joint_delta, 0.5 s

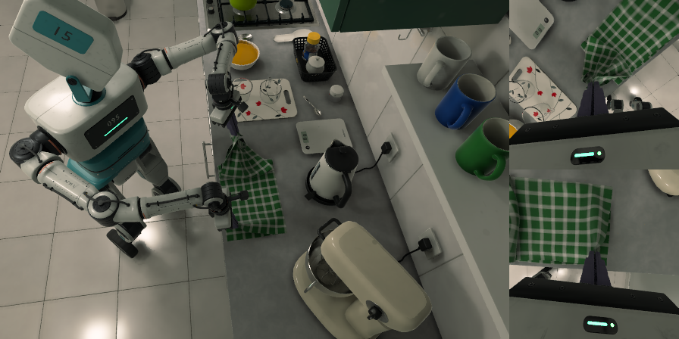R joints 89 0 -86 50 85 -78 9, 619 38 57, 19 17 -97, 66 -75 0, 3. L joints 114 58 -93 115 98 -103 66, 422 289 179, 14 14 -98, 18 -98 -12, 3. Torso joints 372. Camera 898 -325 1237, -26 43 -86, 80 59 5

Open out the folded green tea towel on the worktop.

R535605515645504542531502 L546589548582505494466503
